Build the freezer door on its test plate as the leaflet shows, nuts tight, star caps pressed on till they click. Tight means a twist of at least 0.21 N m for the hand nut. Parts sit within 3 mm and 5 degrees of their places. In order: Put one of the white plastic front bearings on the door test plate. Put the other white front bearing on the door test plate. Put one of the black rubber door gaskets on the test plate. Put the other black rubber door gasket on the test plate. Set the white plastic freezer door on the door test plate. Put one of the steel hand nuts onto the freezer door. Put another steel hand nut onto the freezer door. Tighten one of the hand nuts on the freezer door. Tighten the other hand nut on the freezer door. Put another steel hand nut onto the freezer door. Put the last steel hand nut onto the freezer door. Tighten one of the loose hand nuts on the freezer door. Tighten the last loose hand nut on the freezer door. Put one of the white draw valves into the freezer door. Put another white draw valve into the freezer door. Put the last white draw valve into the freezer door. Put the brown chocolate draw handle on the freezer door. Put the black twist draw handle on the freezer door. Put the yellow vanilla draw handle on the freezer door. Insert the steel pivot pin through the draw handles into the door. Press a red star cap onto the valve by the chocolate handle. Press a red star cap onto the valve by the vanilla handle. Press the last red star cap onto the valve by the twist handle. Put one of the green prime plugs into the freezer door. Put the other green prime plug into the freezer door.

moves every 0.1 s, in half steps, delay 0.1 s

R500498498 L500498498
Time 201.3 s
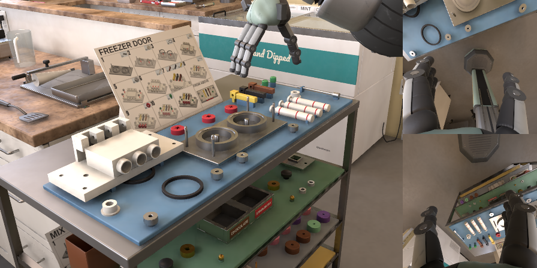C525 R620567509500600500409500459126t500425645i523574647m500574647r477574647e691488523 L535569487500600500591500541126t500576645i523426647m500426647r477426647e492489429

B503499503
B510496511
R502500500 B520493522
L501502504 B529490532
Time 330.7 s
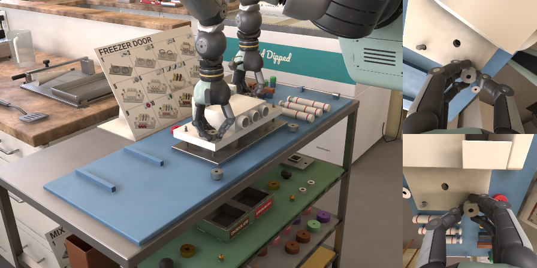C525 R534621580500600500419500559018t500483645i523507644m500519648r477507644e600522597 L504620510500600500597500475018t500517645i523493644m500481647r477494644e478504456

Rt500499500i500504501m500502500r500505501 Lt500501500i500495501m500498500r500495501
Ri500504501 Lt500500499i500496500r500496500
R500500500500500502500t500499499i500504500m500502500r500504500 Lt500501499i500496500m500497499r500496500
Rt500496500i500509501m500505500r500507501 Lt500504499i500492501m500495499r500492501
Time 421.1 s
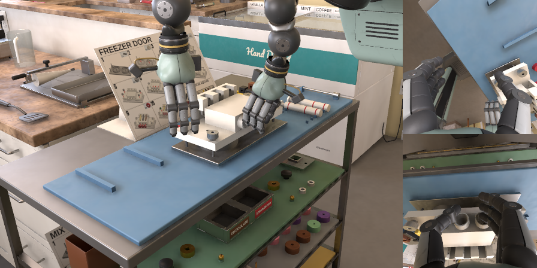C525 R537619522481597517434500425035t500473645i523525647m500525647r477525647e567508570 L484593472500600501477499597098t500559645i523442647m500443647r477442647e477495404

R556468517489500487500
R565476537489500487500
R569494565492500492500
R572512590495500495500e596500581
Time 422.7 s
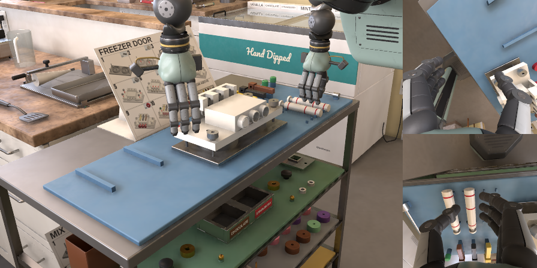C525 R587625581499600500434500425035t500472645i523526647m500525647r477526647e647516604 L485593472500600501477499597098t500559645i523442647m500443647r477442647e477496404

hold
hold
hold
hold
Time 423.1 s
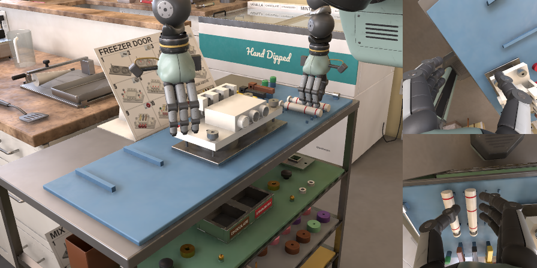C525 R587626581500600500434500425035t500472645i523526647m500525647r477526647e647517604 L485593472500600501477499597098t500559645i523442647m500443647r477442647e477495404

hold
R502500500
R500508498
R499524496
R499534496
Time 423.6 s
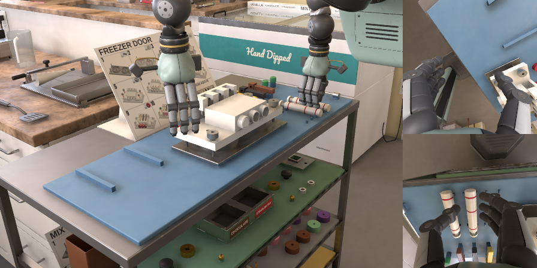C525 R587629581500600501434500425035t500472645i523526647m500525647r477526647e646518604 L485593472500600501477499597098t500559645i523442647m500443647r477442647e477495404

R499534496
R500528498
R500518498
R502510500
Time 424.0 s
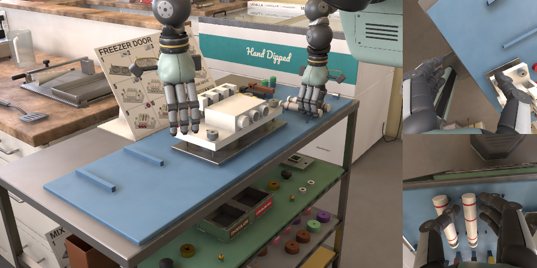C525 R587635581500600501434500425035t500472645i523526647m500525647r477526647e644522604 L485593472500600501477499597098t500559645i523442647m500443647r477442647e477495404

hold
hold
Rt500503500i500497500m500497500r500498500
Rt500506500i500494500m500494500r500494500
Rm500494500
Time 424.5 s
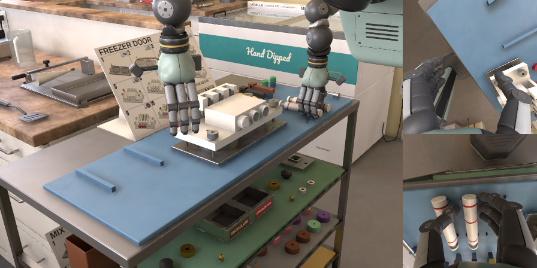C525 R587636581500600501434500425033t500473645i523525647m500524647r477525647e644522604 L485593472500600501477499597098t500559645i523442647m500443647r477442647e477495404

Rt500506500i500494500m500495500r500494500
Rt500503499i500498499m500498499r500499499
Rt500506497i500496498m500497498r500498498
Rr500498499
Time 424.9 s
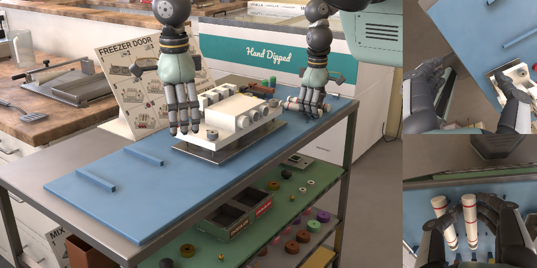C525 R587636581500600501434500425024t500478645i523521647m500520647r477520647e644522604 L485593472500600501477499597098t500559645i523442647m500443647r477442647e477495404

Rt500505498m500497499
Rt500507497i500494498m500495498r500496499
Rt500509497i500493498m500494498r500495498
Rm500493498
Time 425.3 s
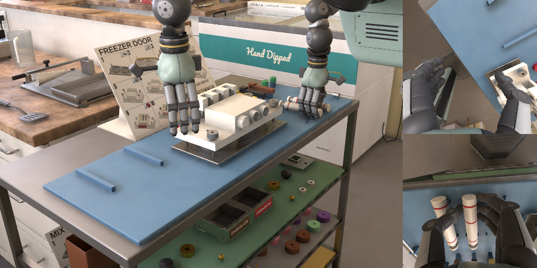C525 R587636581500600501434500425022t500480644i523521646m500520646r477520646e644522604 L485593472500600501477499597098t500559645i523442647m500443647r477442647e477495404

Rt500510497i500493498m500493498r500494498
hold
R500498498
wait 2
R501476494
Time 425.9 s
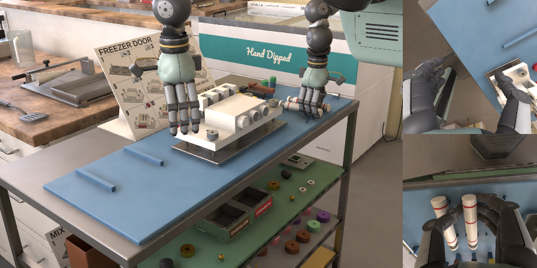C525 R587636581500600501434500425021t500480644i523520646m500519646r477519646e644522604 L485593472500600501477499597098t500559645i523442647m500443647r477442647e477495404

R502456482
R504456448
R505466413e460488503
R504476390t500511496m500492498
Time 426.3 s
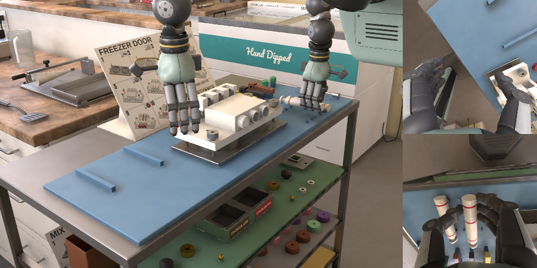C525 R587628573499600501434500425021t500480644i523519646m500519646r477519646e641519604 L485593473500600501477499597098t500559645i523442647m500443647r477442647e477495404

R500480381t500513495i500493498r500493498
R491482379498500500500m500491497
R475482386t500514495r500492498
R455482389t500513495e341506458
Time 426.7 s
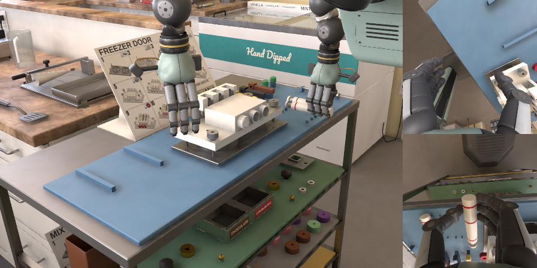C525 R586624547499600500434500425021t500480644i523519646m500519646r477519646e617522602 L485593472500600501477499597098t500559645i523442647m500443647r477442647e477495404

R438482396e338496439
R426480399e345474424
R430480402e367470417
R439482414e400478426
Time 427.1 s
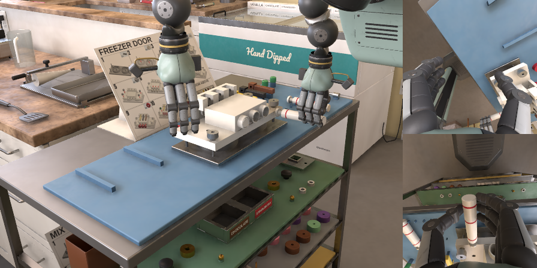C525 R571620525500600500434500425021t500480644i523519646m500519646r477519646e582518587 L484593472500600501477499597098t500559645i523442647m500443647r477442647e477495404

R450484429t500512496m500492498r500493498e425470432
R465490453e448470447
R478494468
R490498481
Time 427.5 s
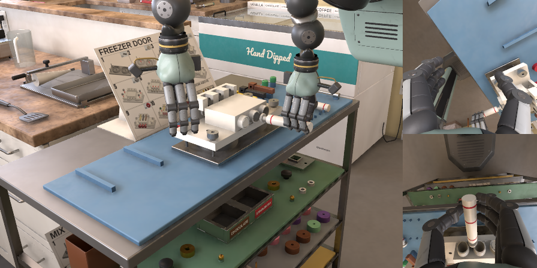C525 R560618511500600501434500425021t500480644i523519646m500519646r477519646e570513574 L484593472500600501477499597098t500559645i523442647m500443647r477442647e477494404

R496498489i500494499r500494498
Rt500511496i500495499
R502498498
hold
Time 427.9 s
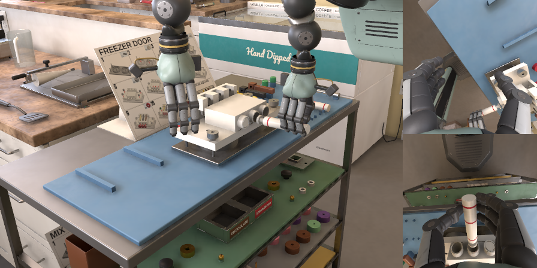C525 R559618509500600500434500425021t500480644i523519646m500519646r477519646e569513573 L484593472500600501477499597098t500559645i523442647m500443647r477442647e477494404

hold
R502498500
hold
R503500503505498505500t500510497m500493498
R501502504508496510500
R496500507506498508500
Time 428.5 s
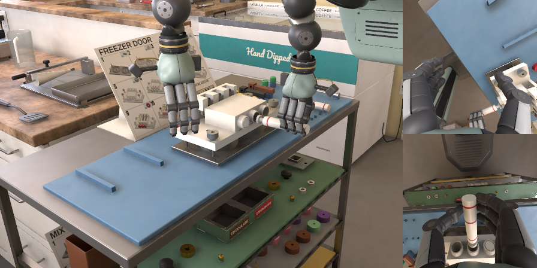C525 R559618509497600502435500424021t500480644i523519646m500519646r477519646e567513572 L484593472500600501477499597098t500559645i523442647m500443647r477442647e477494404

R489498512
R484498517
R481498520
R473498529i500495499r500496499
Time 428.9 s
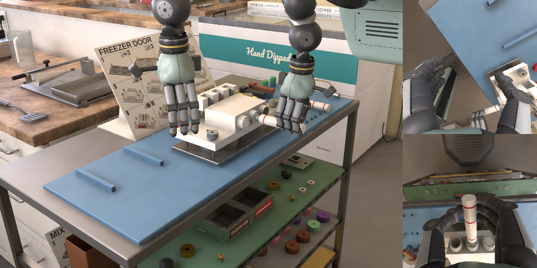C525 R556618512495600504435500424019t500481644i523518646m500518646r477517646e569512573 L484593472500600501477499597098t500559645i523442647m500443647r477442647e477494404

R463498537t500509497r500497499
R461498538t500509497m500495498
R461500536t500505499i500497499m500496499r500498500
R467502529e510494510
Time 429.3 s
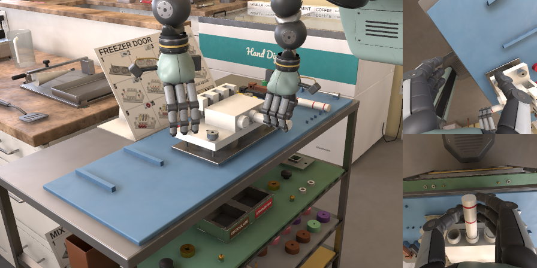C525 R547618520495600504435500424021t500480644i523519647m500519647r477519646e573511578 L484593472500600501477499597098t500559645i523442647m500443647r477442647e477494404

R474500525e507492506
R484498517
R492498508t500505498i500497499m500496499
R499498506
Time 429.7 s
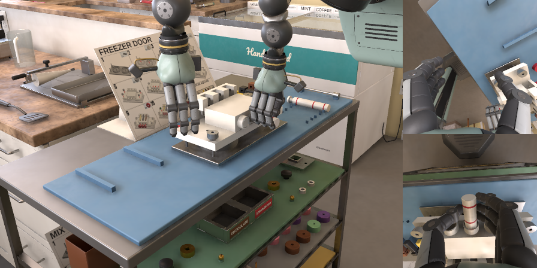C525 R542618525495600504435500424022t500479645i523519647m500519647r477519646e574510578 L484593472500600501477499597098t500559645i523442647m500443647r477442647e477495404

Rr500498499
Rm500497499
Rm500496499
hold
Rt500506498
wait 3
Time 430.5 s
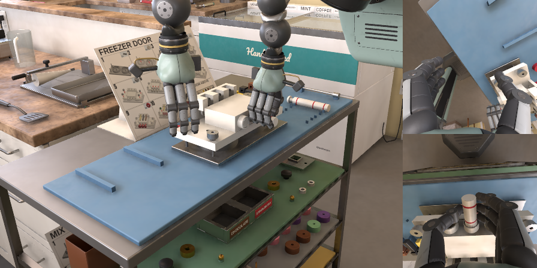C525 R541618525495600504435500424023t500479645i523519647m500519647r477519646e574510579 L484593472500600501477499597098t500559645i523442647m500443647r477442647e477495404

Rt500503499i500498499m500498499r500499500
Rt500499500i500499500m500499500r500499500
Ri500501500m500501500r500501500
Rt500499500
Rt500499500i500502500m500501500r500502500
Rt500499500m500502500
Rt500496500i500504500m500504500r500504500
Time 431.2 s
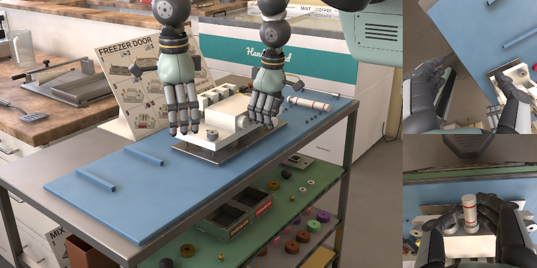C525 R541618525495600504435500424025t500478645i523521647m500521647r477521646e574510579 L484593472500600501477499597098t500559645i523442647m500443647r477442647e477495404

Ri500504500m500504500r500503500
hold
Rr500502500
R514498493t500499500r500501500
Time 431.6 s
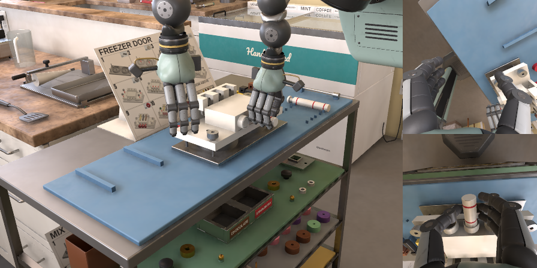C525 R541618525495600504435500424033t500474645i523525647m500525647r477524646e574510579 L484593472500600501477499597098t500559645i523442647m500443647r477442647e477495404

R529498480498500498500
R545498465495500495500
R558496452495502495500
R557498468
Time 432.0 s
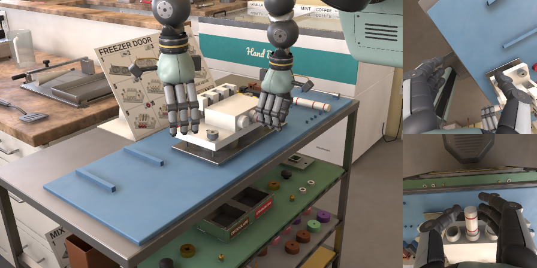C525 R550618518498600501434500425033t500474645i523525647m500525647r477525646e573512578 L484593472500600501477499597098t500559645i523442647m500443647r477442647e477495404

R546500506505500505500
R521502533511500513500
R487504538514500518500e498488498
R467504538514500518500
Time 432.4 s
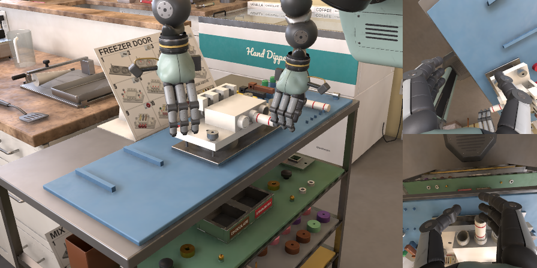C525 R554618522490599508434500425033t500474645i523525647m500525647r477525646e573511578 L485593472500600501477499597098t500559645i523442647m500443647r477442647e477495404

R460502534514500518500
R469500530513500513500
R478500524508500508500
R486498517
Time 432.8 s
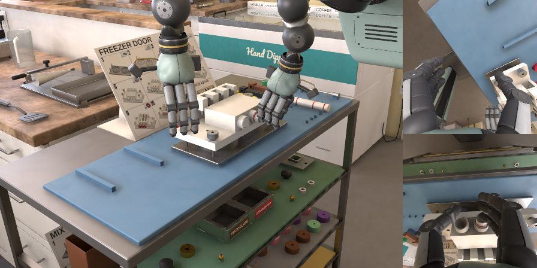C525 R546619529481597517434500425033t500474645i523525647m500525647r477525646e572510577 L484593472500600501477499597098t500559645i523442647m500443647r477442647e477495404

R493498513
R496498507
hold
hold
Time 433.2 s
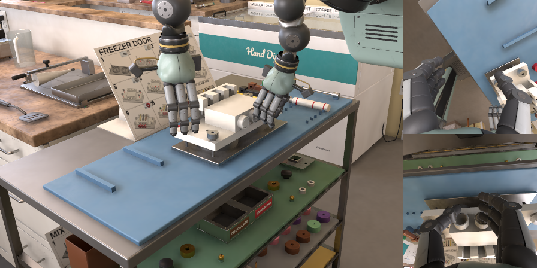C525 R544619531481597517434500425033t500474645i523525647m500525647r477525646e573510578 L485593472500600501477499597098t500559645i523442647m500443647r477442647e477495404

hold
hold
hold
R523484499495500495500r500501500
R543470501490500490500t500499500i500501499m500501499r500502500
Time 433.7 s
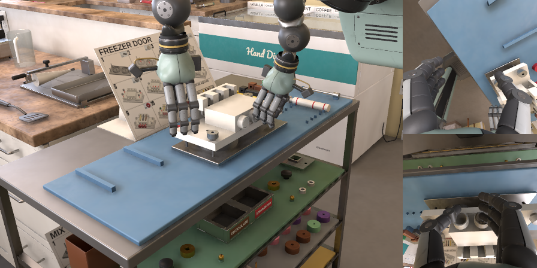C525 R545618531481597517434500425033t500474645i523525647m500525647r477525646e574509579 L484593472500600501477499597098t500559645i523442647m500443647r477442647e477495404

R558468517489500487500
R567478540489500487500i500501500m500501500r500501500e575480558
R570494569490500490500t500499500e600486568
R571508592494500492500
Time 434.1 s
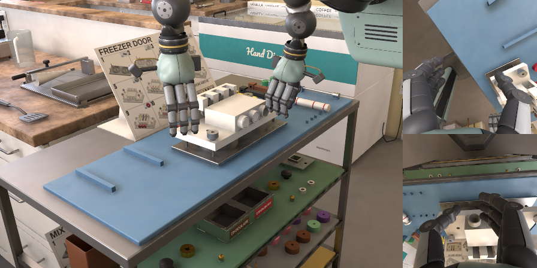C525 R557613536490599509434500424035t500473645i523526646m500526646r477526646e591505591 L484593472500600501477499597098t500559645i523442647m500443647r477442647e477495404

R575514603495500495500
R576516601497500495500
R576516601497502495500e655530539
R574514599497502495500
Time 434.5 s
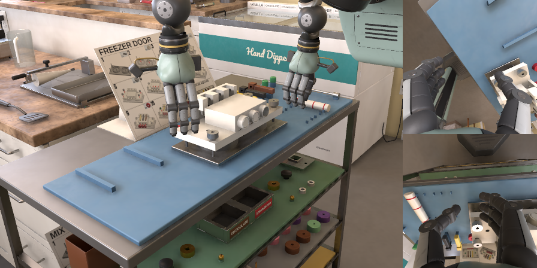C525 R573616559494600505434500425036t500472645i523526647m500526647r477526646e624509604 L485593472500600501477499597098t500559645i523442647m500443647r477442647e477495404

R576516601495500495500e650532507
R574514601495500495500e635524494
R569514594497500495500e610514486
R558510579499500496500
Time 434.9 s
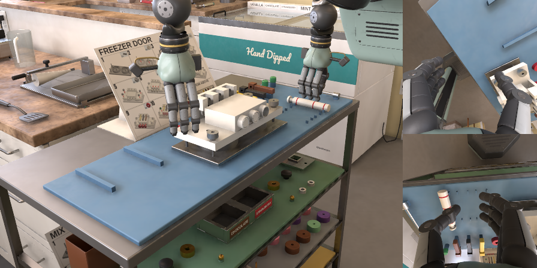C525 R590620581498600501434499425036t500472645i523526647m500526647r477526646e654514603 L485593472500600501477499597098t500559645i523442647m500443647r477442647e477495404

R538516552
R519526525500500498500
R508524510
R502514500
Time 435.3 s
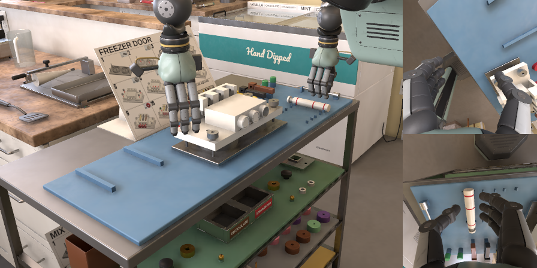C525 R597624591500600500434500425036t500472645i523526647m500526647r477526646e660516601 L485593472500600501477499597098t500559645i523442647m500443647r477442647e477495404

R500506498
hold
hold
hold
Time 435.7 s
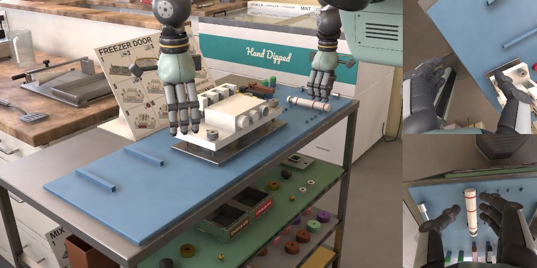C525 R597626591500600500434500425036t500472645i523526647m500526647r477526646e659516601 L485593472500600501477499597098t500559645i523442647m500443647r477442647e477495404

hold
hold
R498498498
R499498496
hold
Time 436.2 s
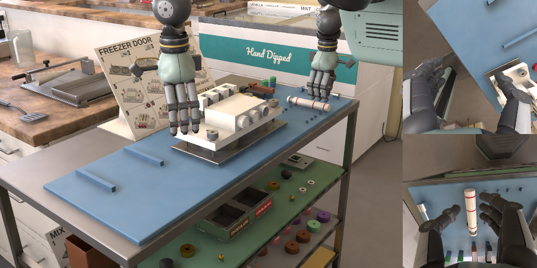C525 R596626591500600500434500425036t500472645i523526647m500526647r477526646e659516601 L485593472500600501477499597098t500559645i523442647m500443647r477442647e477495404

hold
hold
R498518500
R496536499
R498538498
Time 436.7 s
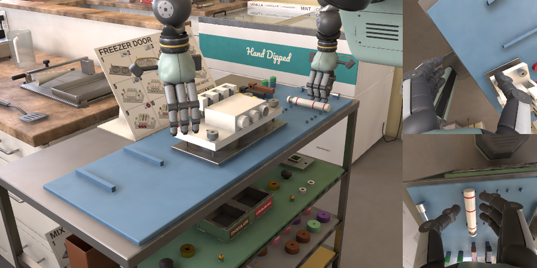C525 R596629591500600500434500425036t500472645i523526647m500526647r477526646e657518602 L485593472500600501477499597098t500559645i523442647m500443647r477442647e477495404

R500532498500500500500
R502522498
R502514498
R500506498
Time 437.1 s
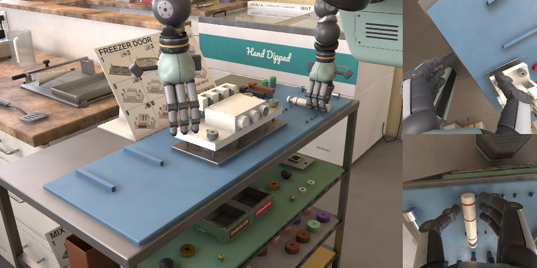C525 R596635591500600500434500425036t500472645i523526647m500526647r477526646e655520602 L485593473500600501477499597098t500559645i523442647m500443647r477442647e477495404

hold
hold
Rt500502500i500498500m500498500r500499500
Rt500505500i500495500m500495500r500495500
Ri500495500m500495500
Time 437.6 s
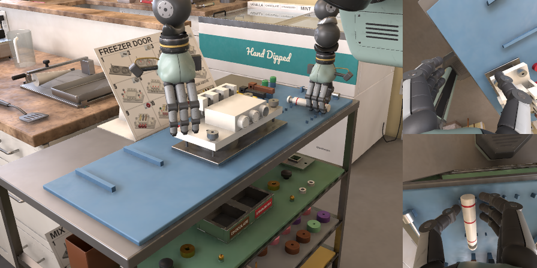C525 R596636591500600500434500425032t500474645i523524647m500524647r477525646e655520602 L485593472500600501477499597098t500559645i523442647m500443647r477442647e477495404

Rt500505500i500495500m500495500r500495500
Rt500505500i500496500m500496500r500495500
Rt500502500i500499500m500499500r500499500
Rt500508497i500497499m500497499r500498499
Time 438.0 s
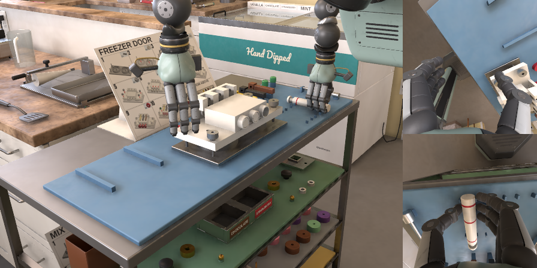C525 R596636591500600500434500425024t500477645i523520647m500519647r477520646e655520602 L485593472500600501477499597098t500559645i523442647m500443647r477442647e477495404

Rt500513495i500493498m500495498r500496498
Rt500511496i500494498m500496498r500497499
Rt500511496i500493498m500495498r500497499
Rt500512495r500496498
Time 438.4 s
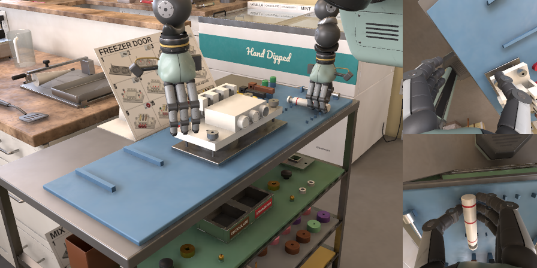C525 R596636591500600500434500425021t500479644i523520646m500518646r477519646e655520602 L485593473500600501477499597098t500559645i523442647m500443647r477442647e477495404

Rt500514495i500491497m500493498r500494498
hold
R501494496t500515495m500492498r500494499
R502476492
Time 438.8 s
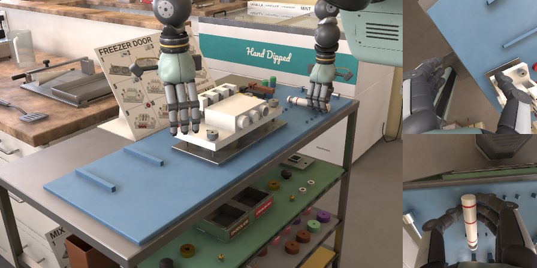C525 R596636591500600500434500425021t500480644i523519646m500518646r477518645e655520602 L485593473500600501477499597098t500559645i523442647m500443647r477442647e477495404

R500458482
R493458447t500512496i500494498m500493498
R487468413t500508498i500496499m500495499r500496499
R483476394t500508497m500494498r500495498
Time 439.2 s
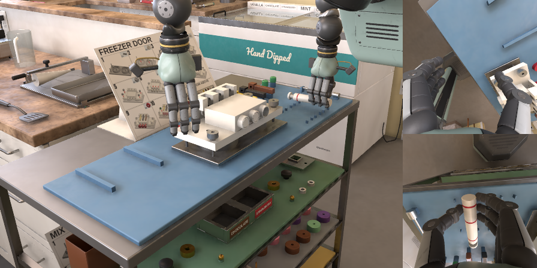C525 R594628580500600500434500425021t500480644i523519646m500519646r477519646e653518603 L485593472500600501477499597098t500559645i523442647m500443647r477442647e477495404

R483484383t500510497i500495499e418506510
R480488381t500511496i500494498m500493498r500494498e393506509
R476488382e373512500
R467486384e355512490
